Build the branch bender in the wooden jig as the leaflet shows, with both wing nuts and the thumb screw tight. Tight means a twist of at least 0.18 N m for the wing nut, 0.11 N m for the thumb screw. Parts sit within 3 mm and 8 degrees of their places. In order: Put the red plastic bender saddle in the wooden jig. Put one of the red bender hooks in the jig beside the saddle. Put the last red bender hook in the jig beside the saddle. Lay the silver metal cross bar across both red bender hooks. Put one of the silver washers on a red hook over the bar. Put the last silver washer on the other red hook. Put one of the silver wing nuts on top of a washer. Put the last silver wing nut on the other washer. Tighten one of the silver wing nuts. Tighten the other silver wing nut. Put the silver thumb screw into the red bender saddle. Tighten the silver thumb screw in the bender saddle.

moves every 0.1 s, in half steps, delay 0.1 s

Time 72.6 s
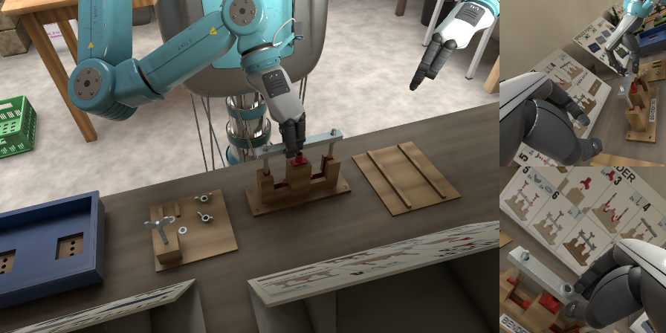C546 R514605365511599500531497405012t514532624i519559626m503559625e434585381 L572590385464593490551529581011t515471624i515435625m506456574e627546475

R500502500t501517494i501487495m501495498
Rt501500500i500499500m500499500
Rt500499500i500501500m500501500
Rt500499500i499502500m500502500
Rt500499500i499502500m500502500
Rt500498500i499502500m500503500
Rt500494500i500508499m500507500
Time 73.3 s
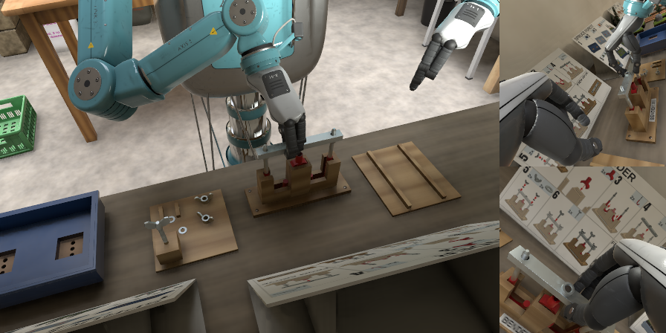C546 R514606365511599501531497405017t514529625i519562626m503561625e433585381 L572590385464593490551528581011t515471624i515435625m506456574e627546475

Rt501496500i502506499
Rm501504500
Rt501501500i502501500
R500496500t500499500i501501500m500501500
R500490500t500499500
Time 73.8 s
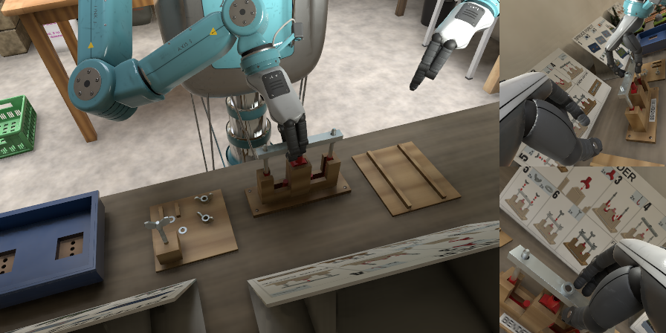C546 R514605365511599501531497405027t515525625i521568625m504568625e433585381 L572590385464593490551529581011t515471624i515435625m506456574e627546475

R500478500t500499500m500501500
R500468500
R500472500
R500486500
hold
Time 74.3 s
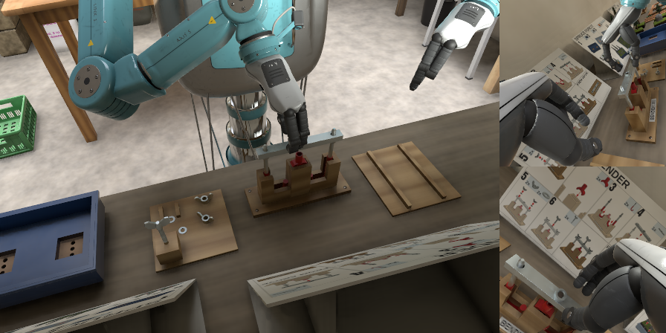C546 R514600365511599501531497405029t515525625i521569625m504569625e435583380 L572590385464593490551529581011t515471624i515435625m506456574e627546475

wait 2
Rt500499500i500502501
Rt500491501i499511502m500493496
Rt500478502i497524502m501479478
Rt500469499i495531498m502477462
Rt500472497i495525496m501485461
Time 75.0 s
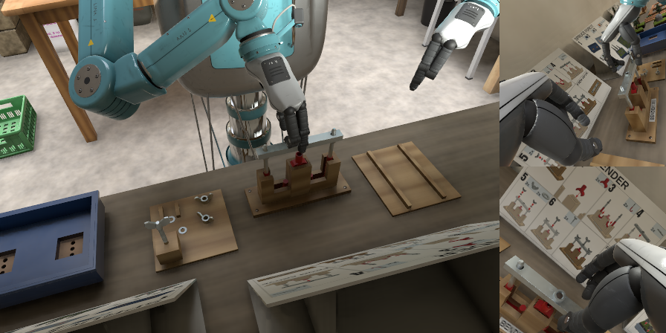C546 R514600365511599501531497405056t515500626i517596627m505546595e435583380 L572590385464593490551529581011t515471624i515435625m506456574e627546475

Ri498514496m500495475
Ri499506498m501499487
Rm501499493
hold
Rm500500498
